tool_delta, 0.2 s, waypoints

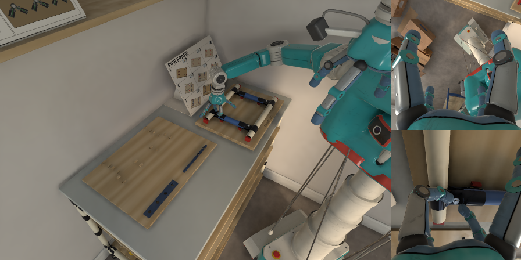R 116 766 910, 6 100 -4, 30 -6 -95, 15, tips 0 -14 111, 96 0 108, 0 14 111, -90 0 114. L 248 225 291, 0 100 0, -45 0 89, 126, tips 0 73 123, 73 0 123, 0 -73 123, -73 0 123. Base. Camera 1616, 0 70 72, 100 0 0

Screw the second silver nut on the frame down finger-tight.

R500500501500500500493t500505500i500500500m500496500r494500495 L500500500 B500500500
